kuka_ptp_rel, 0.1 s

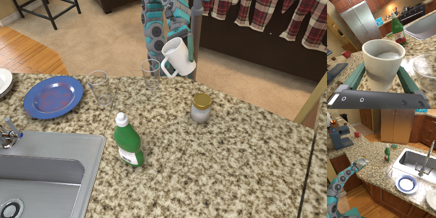R joints -54 -10 -4 27 -31 11 -108, 370 276 1046, 84 48 -25, 30 -80 -51, 73. Torso joints 215. Camera 937 556 1570, -53 -34 -78, -50 87 -3

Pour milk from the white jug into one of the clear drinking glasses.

GRIP(63.4)
